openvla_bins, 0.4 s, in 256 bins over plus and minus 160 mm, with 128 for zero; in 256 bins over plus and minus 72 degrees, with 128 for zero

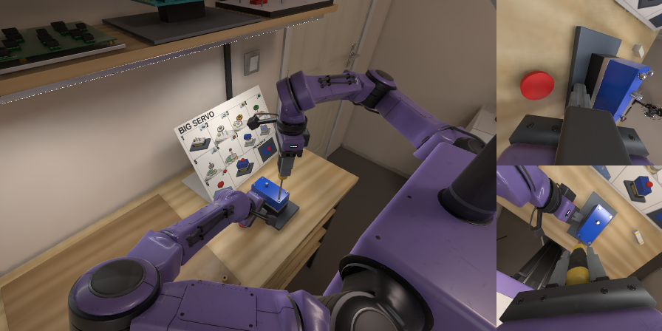R 97 3 624, -2 73 68, -7 -68 73, 30. L 44 152 768, 42 24 87, 52 -85 -1, 0. Base. Camera 1523, 1 -73 -68

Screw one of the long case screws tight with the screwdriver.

128 127 127 128 126 126 55 128 128 128 128 128 128 0 128 128 128
